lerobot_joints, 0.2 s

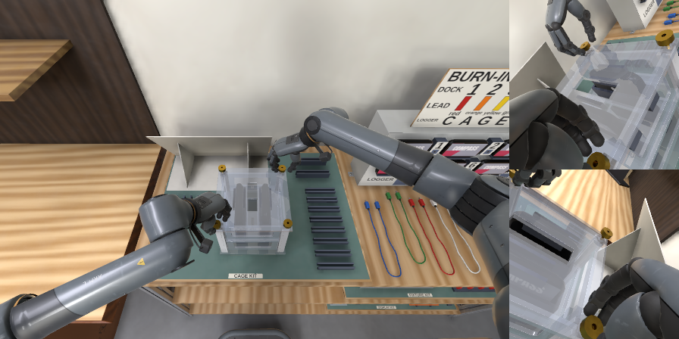R joints 49 45 -57 85 89 -55 -43, 600 -99 226, 0 -1 -100, 21 98 -1, 27, tips 17 25 123, 25 68 125, 6 69 125, -15 69 121. L joints 4 52 -49 134 13 -61 38, 408 97 229, -1 -1 -100, -86 51 1, 28, tips 17 -24 124, 26 -69 124, 6 -69 125, -15 -69 121. Torso joints 928. Base. Head -1 52. Camera 125 -1 817, 62 -1 -78, -1 -100 0
{"right_j1.pos": 48.7, "right_j2.pos": 44.9, "right_j3.pos": -56.6, "right_j4.pos": 84.8, "right_j5.pos": 89.4, "right_j6.pos": -54.8, "right_j7.pos": -42.6, "right_grip.pos": 28, "right_thumb_x.pos": 16.6, "right_thumb_y.pos": 24.7, "right_thumb_z.pos": 123.4, "right_index_x.pos": 25.5, "right_index_y.pos": 68.4, "right_index_z.pos": 125.0, "right_middle_x.pos": 5.6, "right_middle_y.pos": 68.5, "right_middle_z.pos": 124.9, "right_ring_x.pos": -14.5, "right_ring_y.pos": 68.7, "right_ring_z.pos": 121.3, "left_j1.pos": 4.0, "left_j2.pos": 51.7, "left_j3.pos": -49.2, "left_j4.pos": 133.7, "left_j5.pos": 13.2, "left_j6.pos": -61.0, "left_j7.pos": 37.7, "left_grip.pos": 29, "left_thumb_x.pos": 17.2, "left_thumb_y.pos": -24.1, "left_thumb_z.pos": 123.7, "left_index_x.pos": 25.5, "left_index_y.pos": -68.8, "left_index_z.pos": 124.4, "left_middle_x.pos": 5.6, "left_middle_y.pos": -68.9, "left_middle_z.pos": 124.9, "left_ring_x.pos": -14.6, "left_ring_y.pos": -69.1, "left_ring_z.pos": 121.1, "t1.pos": 928.3, "forward.pos": 0.0, "left.pos": 0.0, "turn_left.pos": 0.0, "pan.pos": -0.6, "tilt.pos": 51.6}

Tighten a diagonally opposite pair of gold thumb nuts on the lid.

{"right_j1.pos": 55.1, "right_j2.pos": 36.2, "right_j3.pos": -55.0, "right_j4.pos": 67.9, "right_j5.pos": 100.9, "right_j6.pos": -72.8, "right_j7.pos": -75.0, "right_grip.pos": 29, "right_thumb_x.pos": 16.7, "right_thumb_y.pos": 24.7, "right_thumb_z.pos": 123.4, "right_index_x.pos": 26.0, "right_index_y.pos": 68.4, "right_index_z.pos": 125.0, "right_middle_x.pos": 5.6, "right_middle_y.pos": 68.4, "right_middle_z.pos": 125.0, "right_ring_x.pos": -14.7, "right_ring_y.pos": 68.8, "right_ring_z.pos": 121.2, "left_j1.pos": -0.8, "left_j2.pos": 38.4, "left_j3.pos": -50.6, "left_j4.pos": 130.9, "left_j5.pos": -7.9, "left_j6.pos": -77.4, "left_j7.pos": 57.1, "left_grip.pos": 29, "left_thumb_x.pos": 17.5, "left_thumb_y.pos": -23.8, "left_thumb_z.pos": 123.9, "left_index_x.pos": 25.4, "left_index_y.pos": -68.8, "left_index_z.pos": 124.5, "left_middle_x.pos": 5.6, "left_middle_y.pos": -69.0, "left_middle_z.pos": 125.3, "left_ring_x.pos": -14.5, "left_ring_y.pos": -69.2, "left_ring_z.pos": 121.1, "t1.pos": 928.3, "forward.pos": 0.0, "left.pos": 0.0, "turn_left.pos": 0.0, "pan.pos": -0.6, "tilt.pos": 51.6}
